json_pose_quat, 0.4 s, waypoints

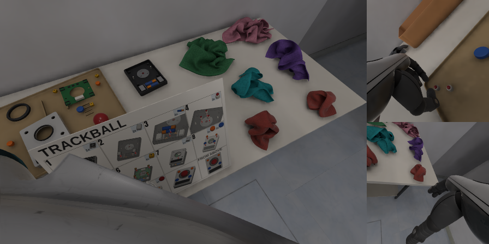R 391 -410 188, 0 0 -100, 100 0 0, 96, tips 15 -12 123, 21 106 124, 4 106 125. L -2 581 35, -5 4 -100, 71 -70 -6, 10, tips 17 -29 107, 18 -65 108, 6 -43 74. Base. Head 20 60. Camera 123 23 566, 47 17 -87, 34 -94 0
{"right": {"position": [0.391, -0.410, 0.188], "rotation": [0.000, -0.707, -0.707, 0.000], "gripper": 0.096, "thumb": [0.015, -0.012, 0.123], "index": [0.021, 0.106, 0.124], "middle": [0.004, 0.106, 0.125]}, "left": {"position": [-0.002, 0.581, 0.035], "rotation": [0.029, -0.923, -0.383, 0.014], "gripper": 0.010, "thumb": [0.017, -0.029, 0.107], "index": [0.018, -0.065, 0.108], "middle": [0.006, -0.043, 0.074]}, "base": [0.000, 0.000, 0.000], "head": [0.349, 1.049]}

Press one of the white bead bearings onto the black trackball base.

{"right": {"position": [0.392, -0.410, 0.189]}, "left": {"position": [-0.007, 0.583, 0.020], "rotation": [0.032, -0.923, -0.382, 0.014], "gripper": 0.009}, "head": [0.348, 1.051]}
